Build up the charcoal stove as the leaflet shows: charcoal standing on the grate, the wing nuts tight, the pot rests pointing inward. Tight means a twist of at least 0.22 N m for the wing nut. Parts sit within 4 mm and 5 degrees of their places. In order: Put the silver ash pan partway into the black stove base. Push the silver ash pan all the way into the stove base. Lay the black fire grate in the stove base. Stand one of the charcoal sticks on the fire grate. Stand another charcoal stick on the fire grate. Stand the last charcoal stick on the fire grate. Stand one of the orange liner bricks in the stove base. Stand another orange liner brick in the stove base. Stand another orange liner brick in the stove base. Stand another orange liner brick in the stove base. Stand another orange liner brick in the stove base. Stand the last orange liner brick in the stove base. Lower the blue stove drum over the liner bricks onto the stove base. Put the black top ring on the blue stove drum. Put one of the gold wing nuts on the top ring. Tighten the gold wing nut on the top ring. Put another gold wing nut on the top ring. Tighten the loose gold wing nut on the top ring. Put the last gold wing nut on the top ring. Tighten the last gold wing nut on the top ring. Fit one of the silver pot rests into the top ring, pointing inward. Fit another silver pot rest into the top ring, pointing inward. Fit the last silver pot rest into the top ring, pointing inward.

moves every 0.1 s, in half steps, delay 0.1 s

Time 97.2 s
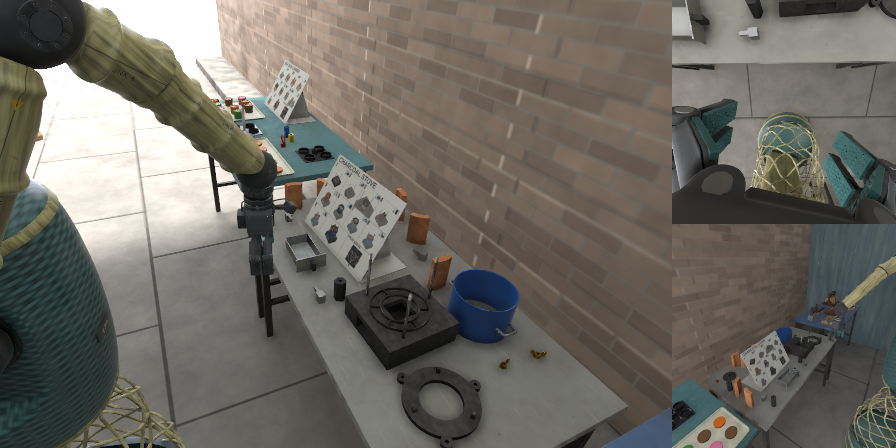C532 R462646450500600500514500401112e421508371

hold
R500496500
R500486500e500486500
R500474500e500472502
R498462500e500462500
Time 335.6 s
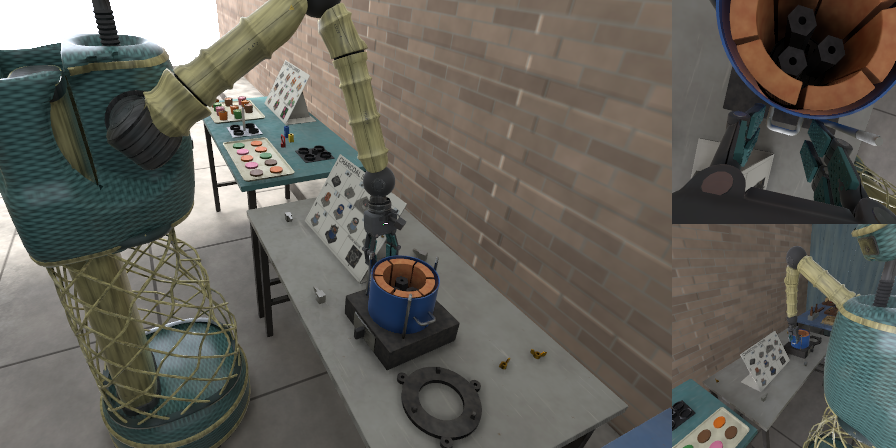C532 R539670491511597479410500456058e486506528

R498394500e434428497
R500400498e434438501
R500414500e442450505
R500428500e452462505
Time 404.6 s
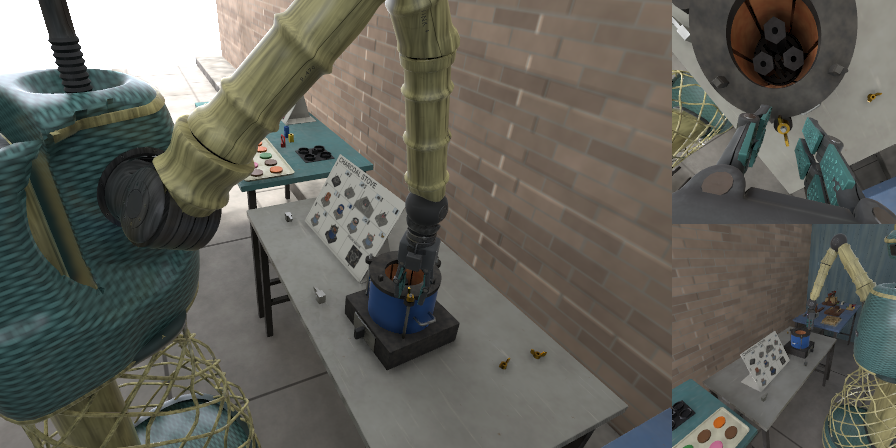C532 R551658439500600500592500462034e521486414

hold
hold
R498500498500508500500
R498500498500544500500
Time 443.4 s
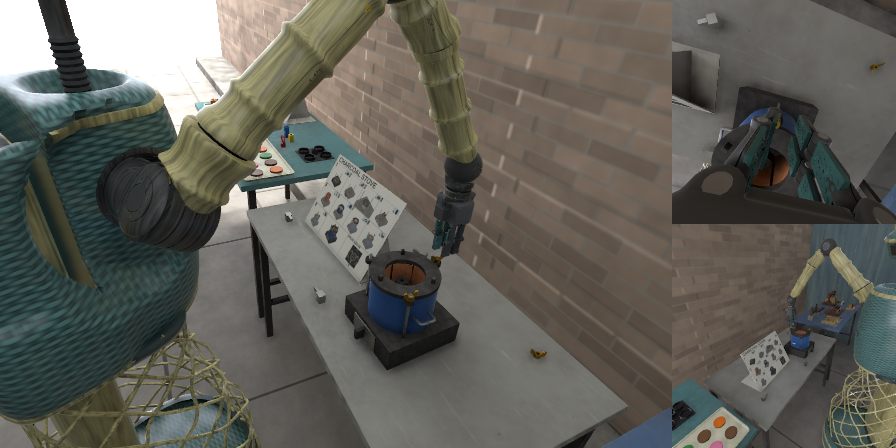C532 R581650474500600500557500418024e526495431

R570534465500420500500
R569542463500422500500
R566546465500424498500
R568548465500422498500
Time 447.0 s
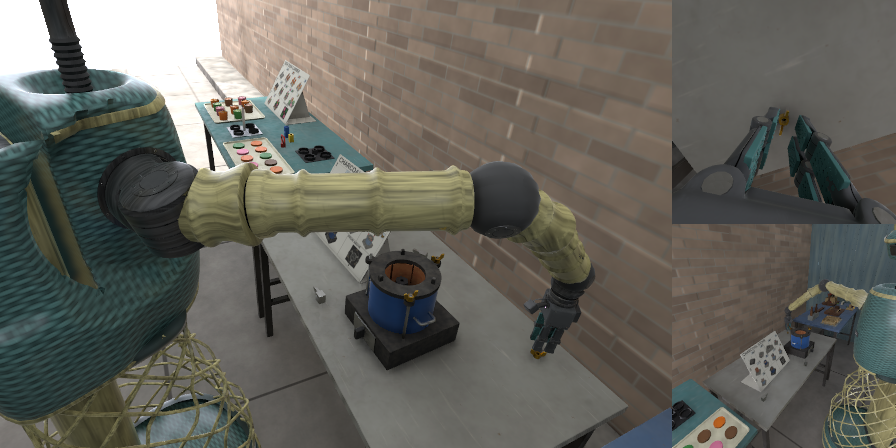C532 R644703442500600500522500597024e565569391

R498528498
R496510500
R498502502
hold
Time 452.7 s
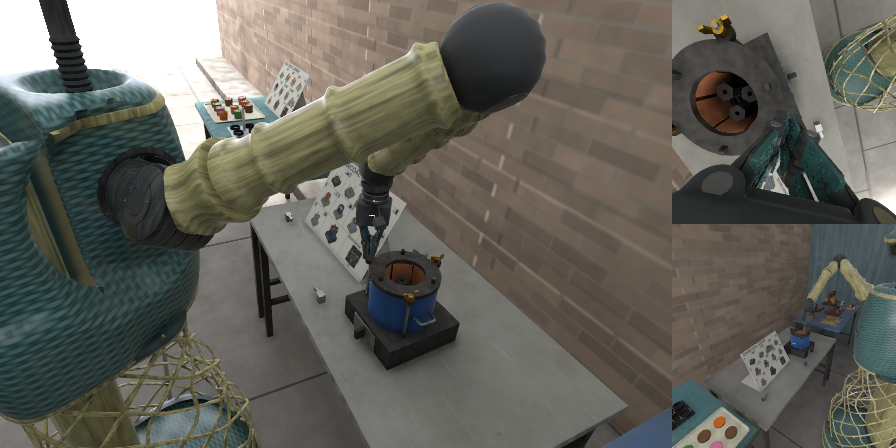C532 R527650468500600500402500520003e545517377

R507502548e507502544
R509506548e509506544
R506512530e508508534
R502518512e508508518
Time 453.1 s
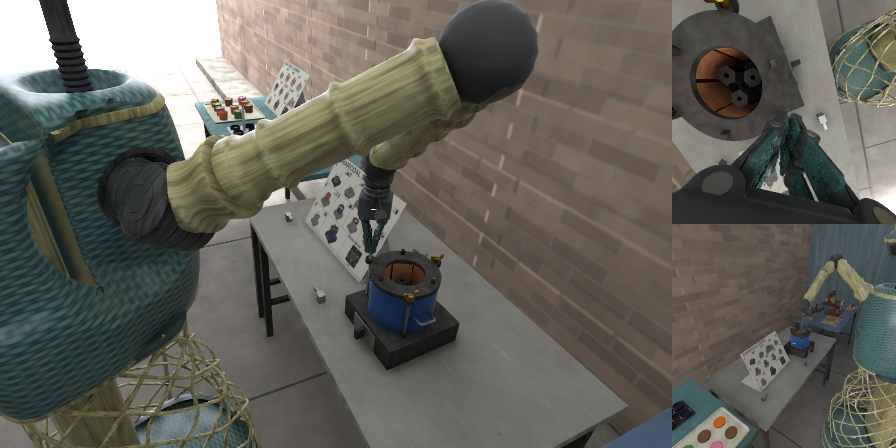C532 R529651477500600500402500520003e547517387

R498516502e506508510
R498514502e504506510
R498514502e504506510
R498514502
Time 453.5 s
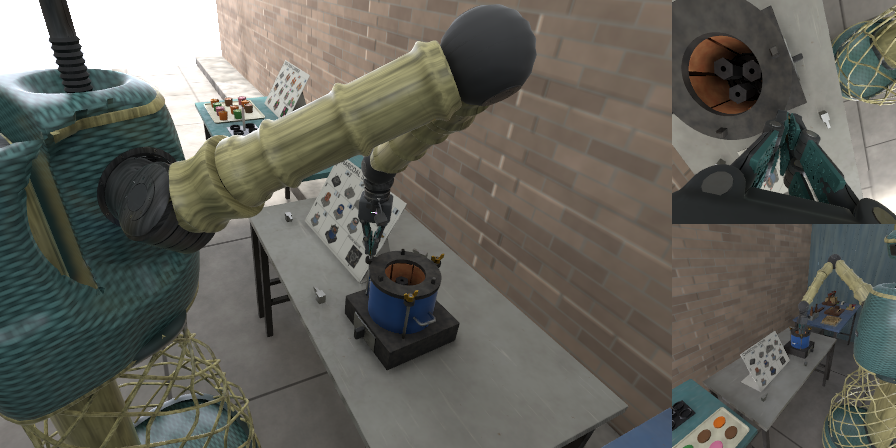C532 R529655479500600500402500520003e548518390

R498510502
hold
hold
R498498502500542500500
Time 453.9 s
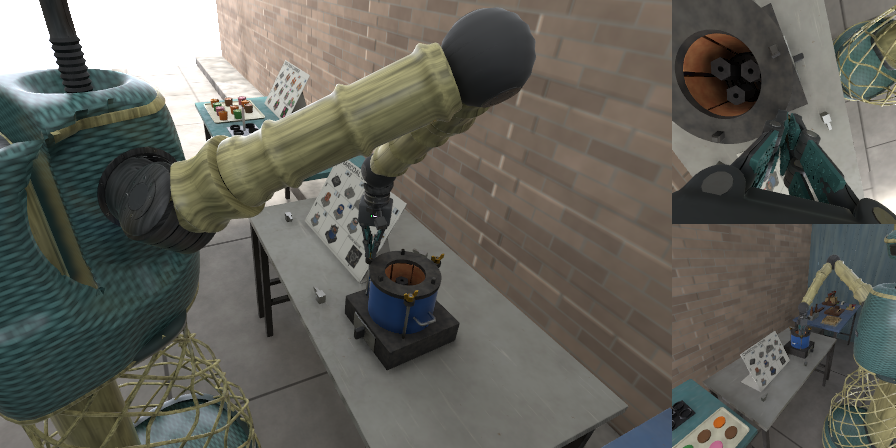C532 R530657479500600500402500520003e548519391

R498498502502586500500e488480516
R498498502502602500500e486476518
R498498502500602500500e486476520
R498498502500604500500
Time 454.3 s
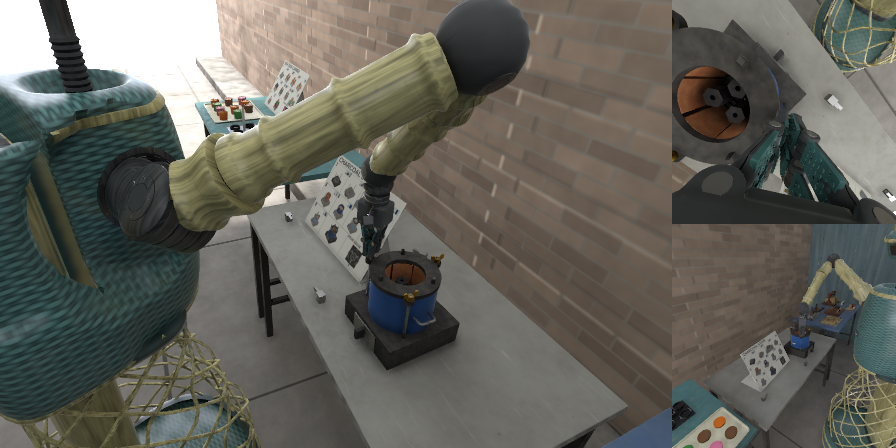C532 R530657479500600500424500565003e546515394

R498498502500606500500e482470528
R498498502500604500500
R498498502500604500500e475466536
R496498502500608500500
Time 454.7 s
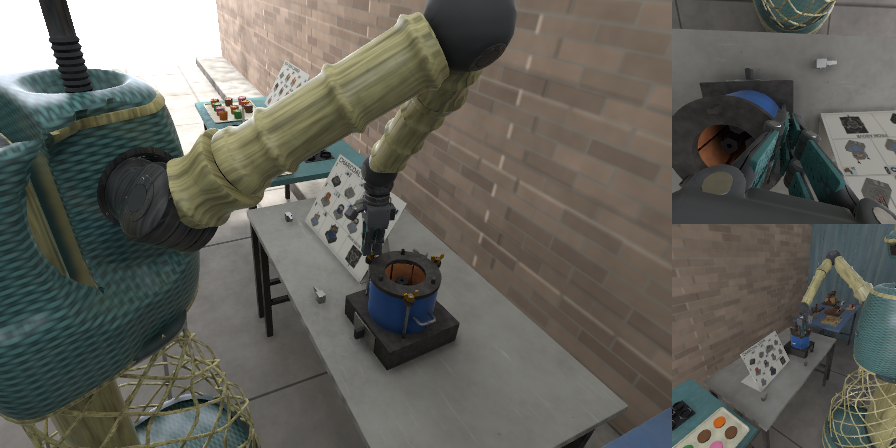C532 R529657479500600500492500600003e542509400

R496498502500608500500e469462544
R496498502500608500500
R498498502500610502500
R496498504500614502500e453458563
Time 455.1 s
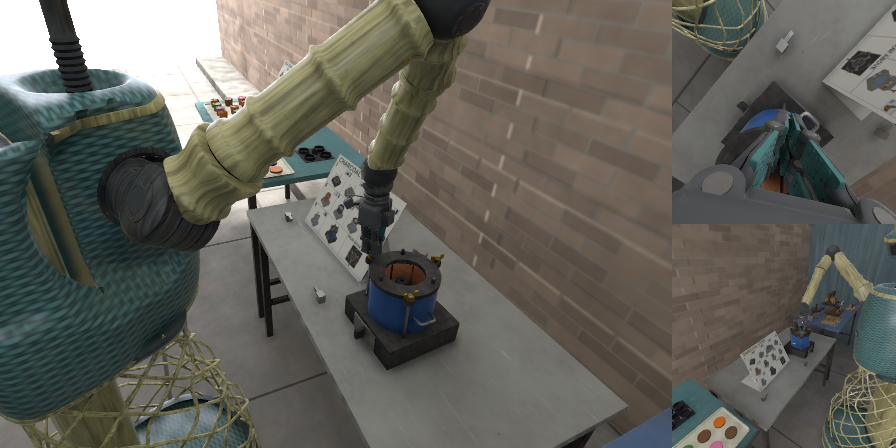C532 R530657479500600500574499567003e533498414

R498498502500616500500e449460567
R496498504502618500500
R498498504502618500500
R498498504500618500500
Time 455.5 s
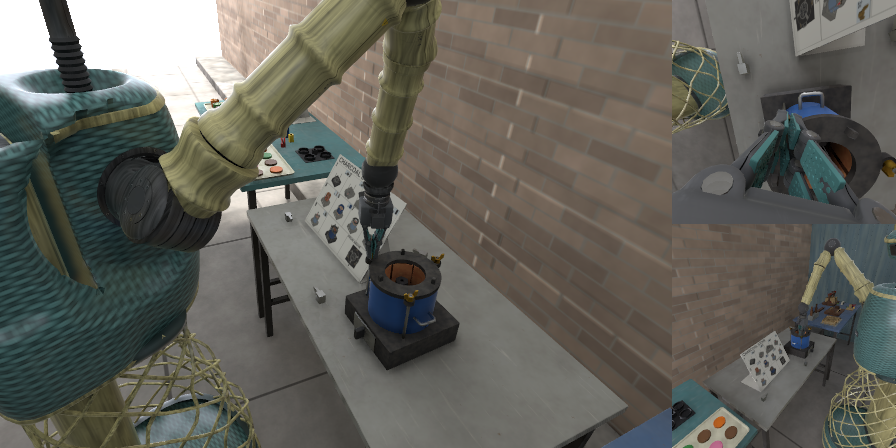C532 R530657479500600500599500485003e522490429

R498498504500618500500e447478567
R498498504500618500500
R498498502500620500500
R498498502500618500500
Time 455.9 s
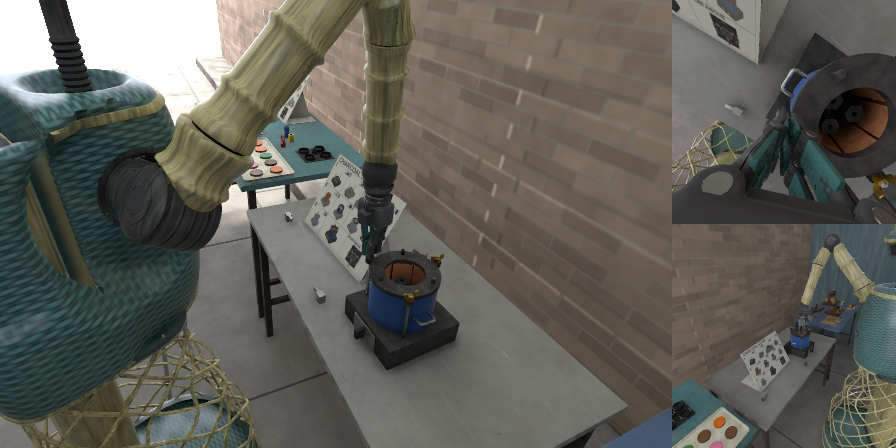C532 R530657479500600500559501419003e513487439

R498498504500618500500
R498498502500618500500e465496540
R498498502500618500500
R498498502500618500500
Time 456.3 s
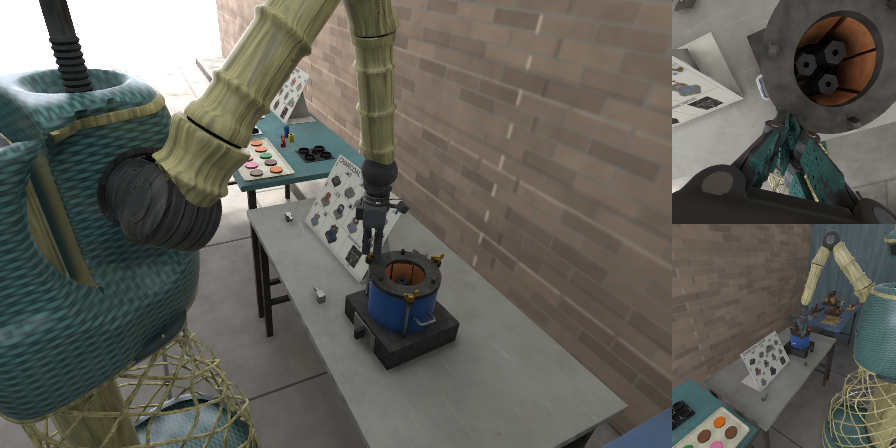C532 R530657479500600501463501407003e503485452

R498498502500618500500
R498498502500616500500
R498498502500580500500
R498498502502534500500
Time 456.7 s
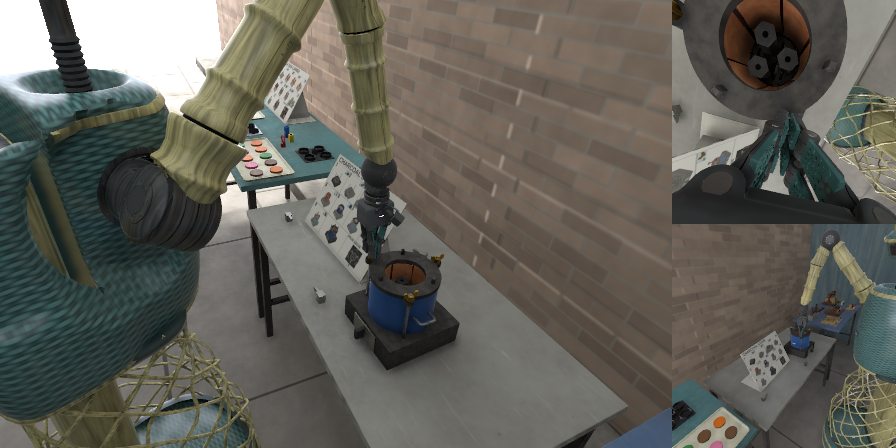C532 R530657479501600500408501460003e497485459

hold
hold
R498496502500448500540
R498496502500398500540
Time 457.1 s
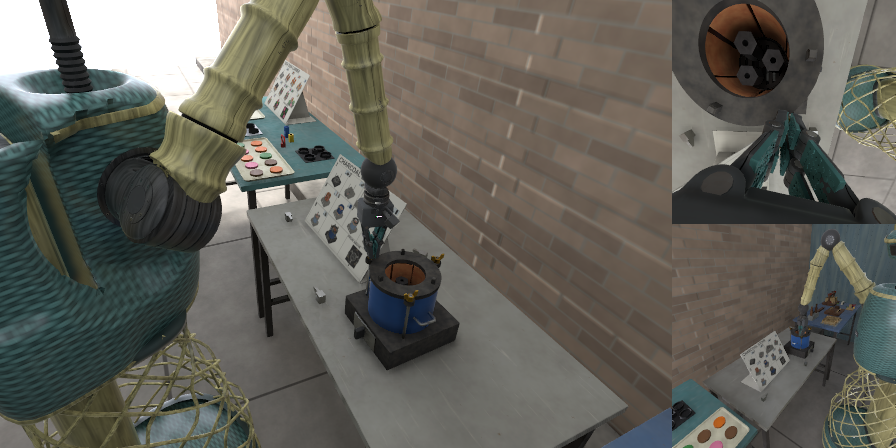C532 R530657479501600500403501475003e495485461

R498496500500382502539e543496449
R500500498500382500500
R500500500500382500500
R498500502500384500500
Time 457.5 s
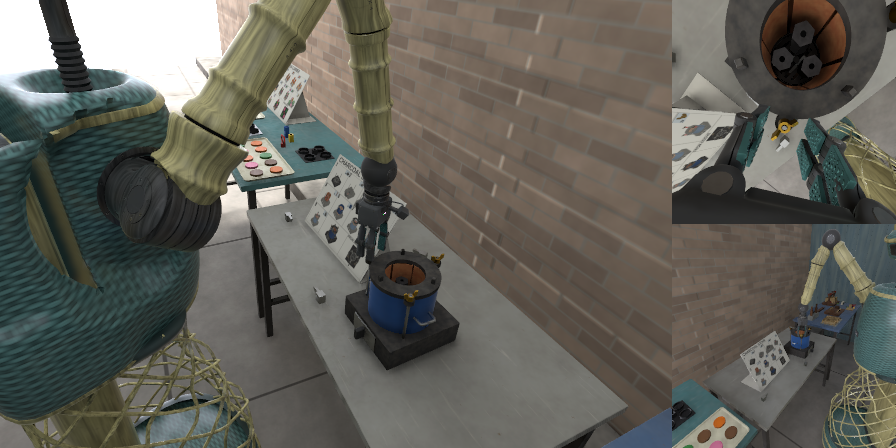C532 R530657479501600501463501407048e504485450

R498498502500384500500
R500500498500384500500e541508451
R500500500500382500500
R500500500500382498500e547514441
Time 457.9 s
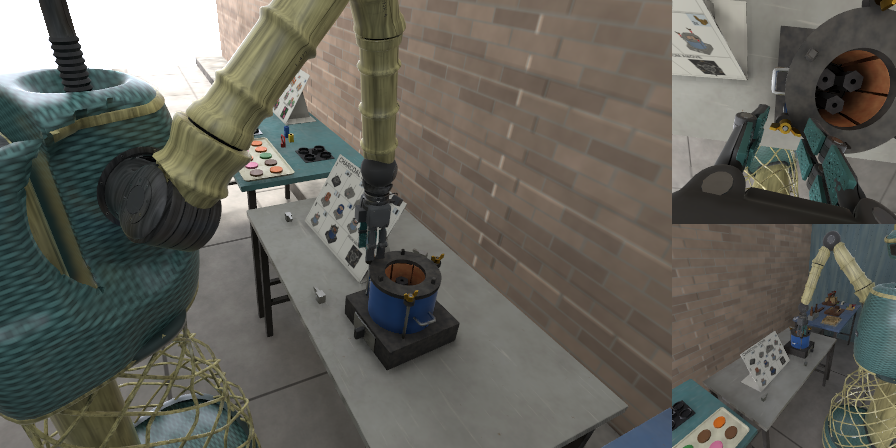C532 R529657479500600501539501408048e511486442

R500500500500386498500
R500500500500386500500
R498500500500384500500
R500500500500382498500
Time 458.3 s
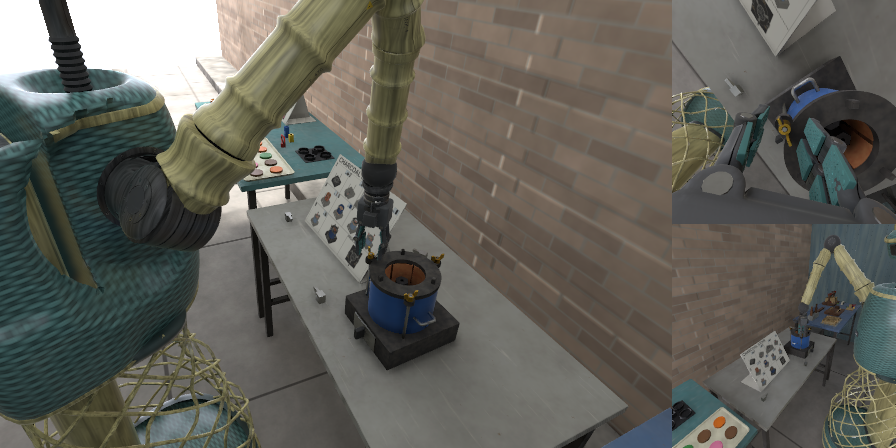C532 R529657479500600501599500484048e525492424

R500500500500382498500e557542425
R498500500500384500500
R500500500500388500500
R500500502500392500500e537542447
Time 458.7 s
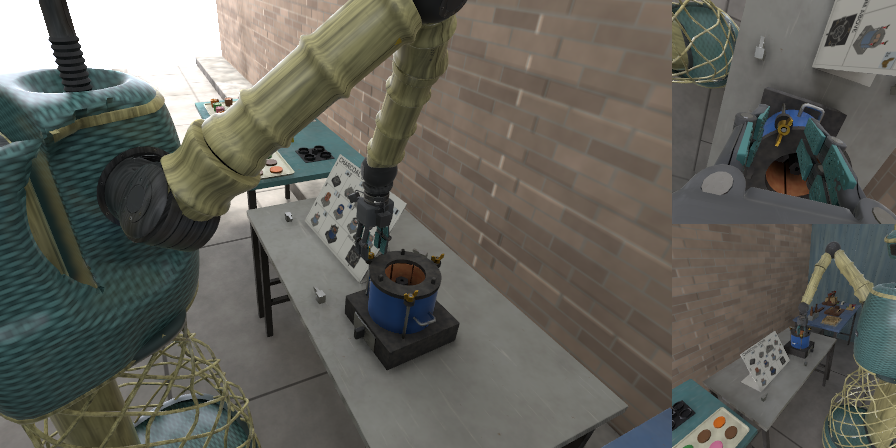C532 R529657479500600501581500559048e534499412

R498498502500394498500e535542450
R498500500500394498500
R498500498500396500500e525534464
R498500500500396500500e523536464
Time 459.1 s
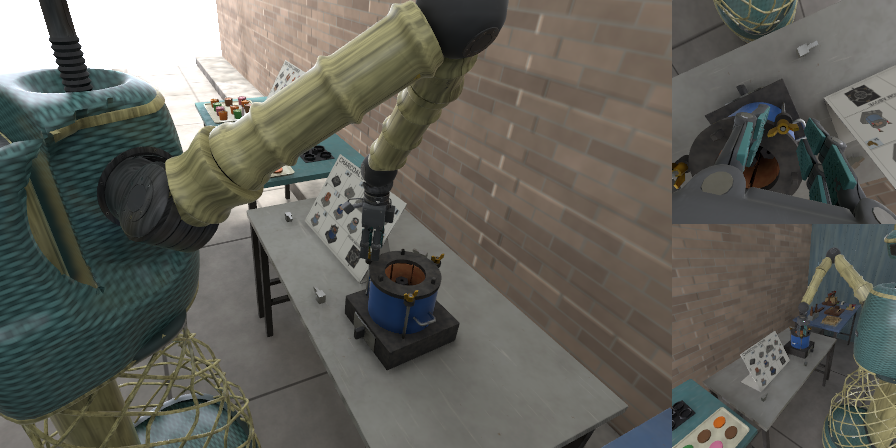C532 R529657479500600501502499600048e543509399

R500500502500398500500
R500500500500398498500e518530474
R498500500500398498500
R498500500500396500500e514528478
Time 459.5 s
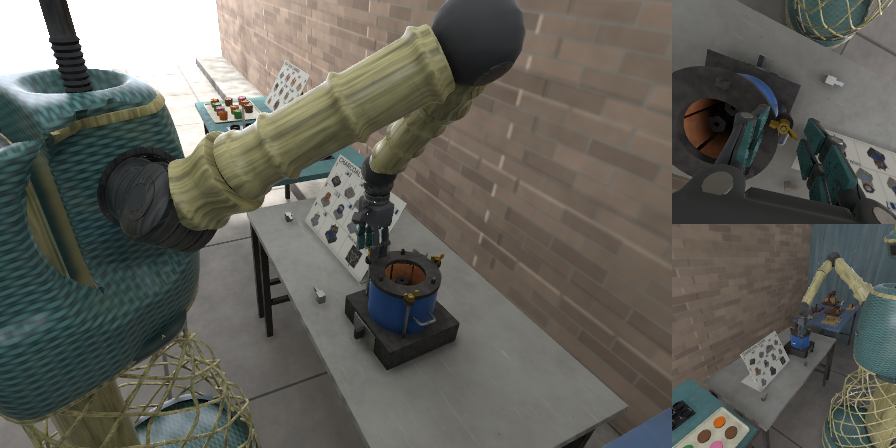C532 R529657479501600501431500572048e547516394

R500500500498398500461
R500500502500428500500e510520486
R498500502500470500500
hold
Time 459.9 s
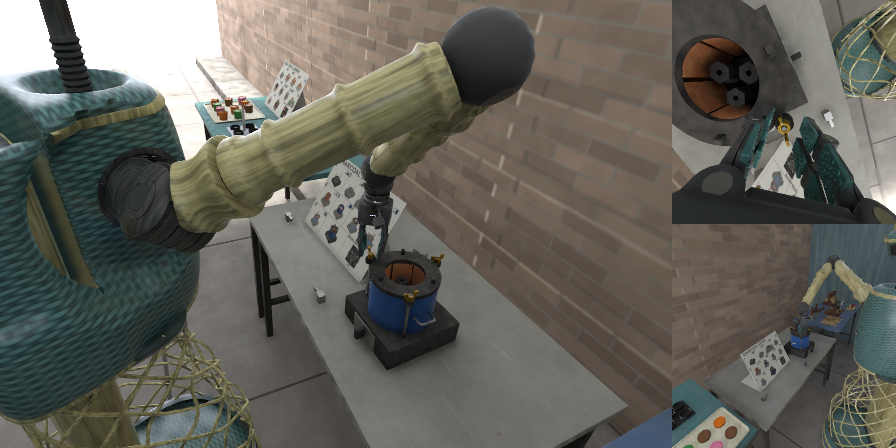C532 R530657479500600500402500522025e549519391

R498498502500502500500
R498498502500532500500
R498498502500574500500e492484512
R498498502500598500500
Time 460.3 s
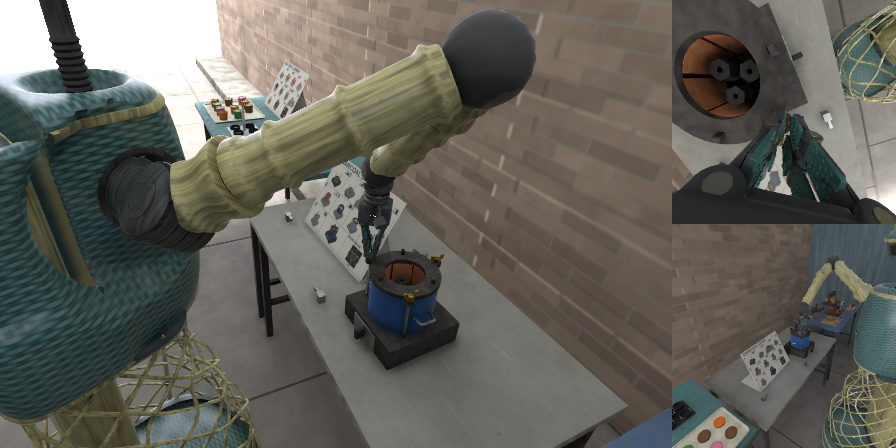C532 R530657479500600500407500536009e548518392

R498498500500602500500e488476516
R498500500500602500500
R498500500500602500500
R498498500500602500500e482470526
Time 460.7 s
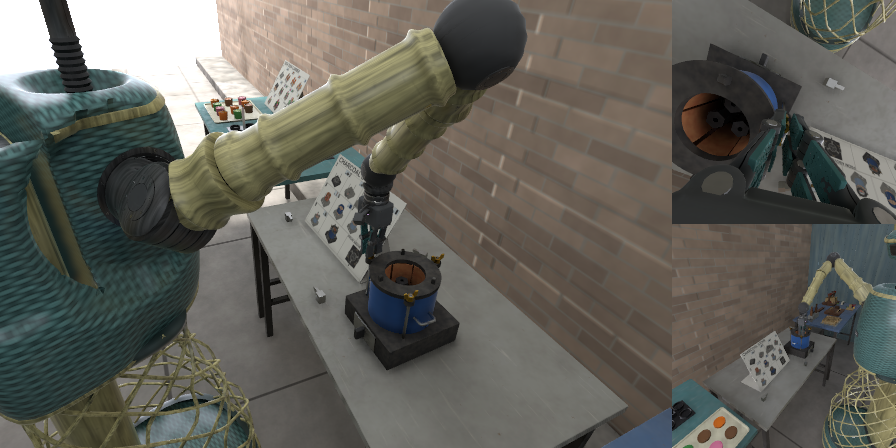C532 R529657479500600500450500586009e545514396

R498498500500604500500
R498500500500606500500
R500500502502608500500e473466540
R500500502500608500500
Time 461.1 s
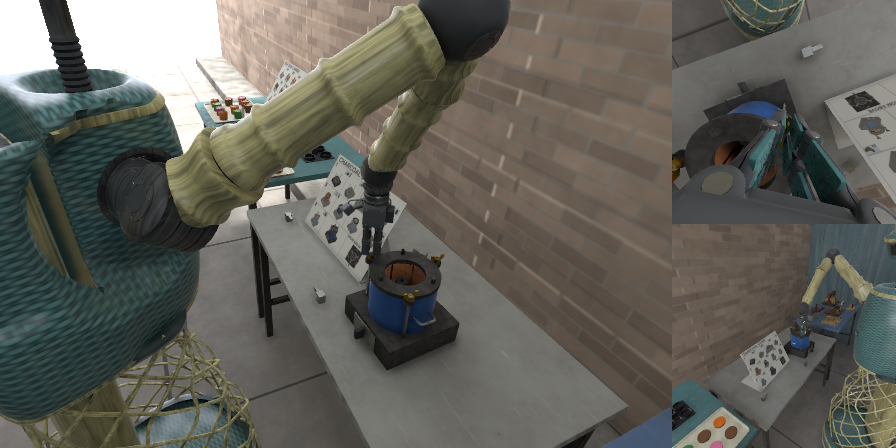C532 R529657479500600500535500594009e539505405

R500498500500608502500
R500498500500610500500e459460553
R500500500500612500500
R498500500500616500500
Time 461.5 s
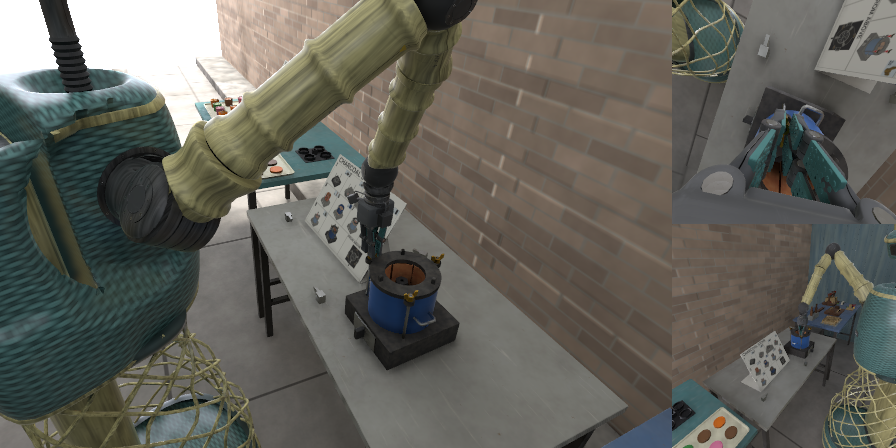C532 R529657479500600501588500547009e533498413

R498498500500618500500
R498498500500616500500
R498498500500618500500e449476565
R498500500500618502500
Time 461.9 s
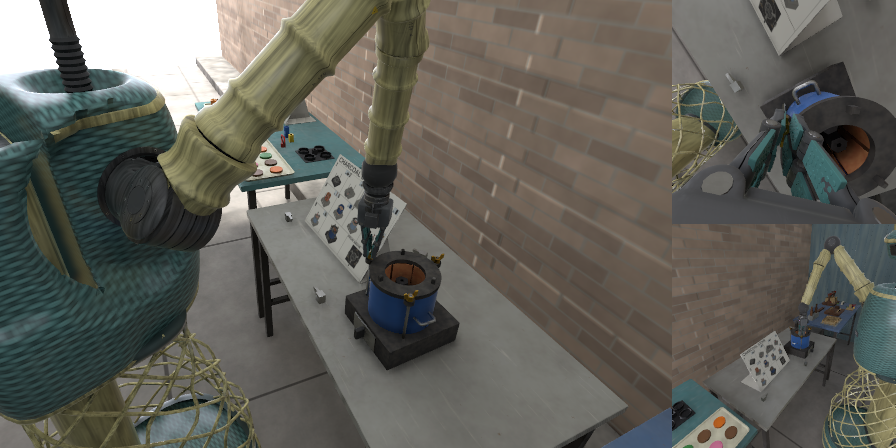C532 R530657479500600501592500461009e520489430

R500500500500618502500
R498500502500618502500
R498500504500616500500
R498500500500616500500
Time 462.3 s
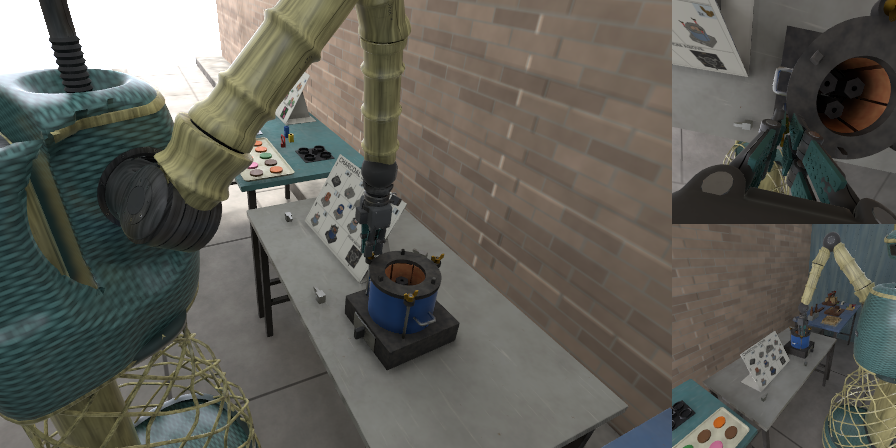C532 R529657479500600501527501404009e511486442

R498500500500618500500
R500500500500618502500
R500498502500616502500
R500498500500618500500e470500534
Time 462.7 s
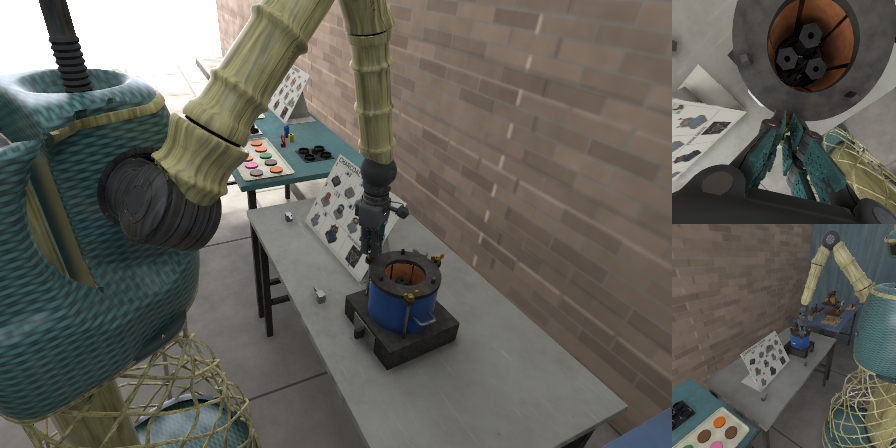C532 R529657479500600500441500419009e502485453

R500500500500600500500
R500500500500552500500
R500500500500514500500
hold
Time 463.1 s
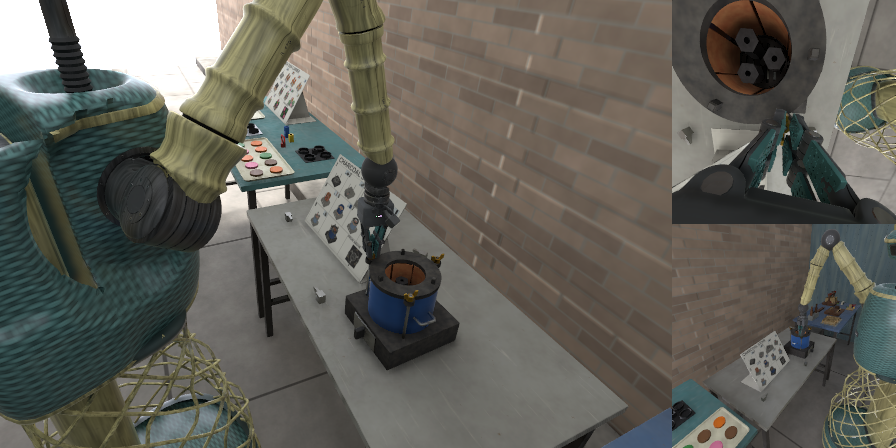C532 R529657479500600500403500474009e497485458

hold
hold
hold
R500500498
hold
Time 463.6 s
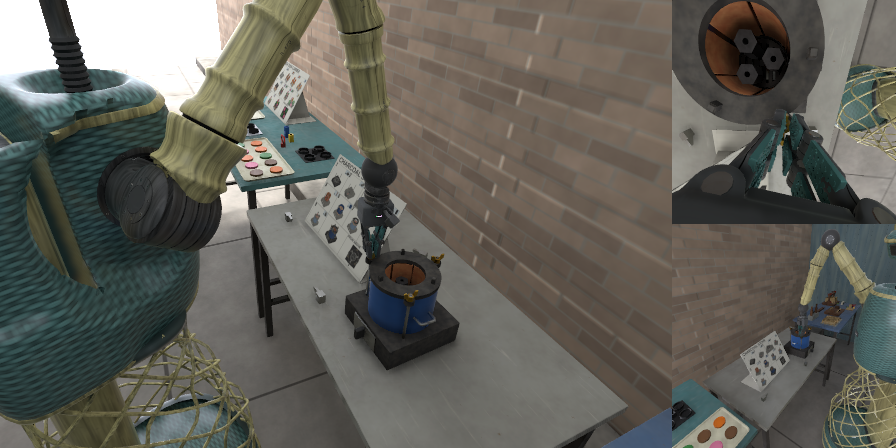C532 R529657479500600501403500475009e497485458

hold
hold
R500500500500450498539
R500500500500400498500
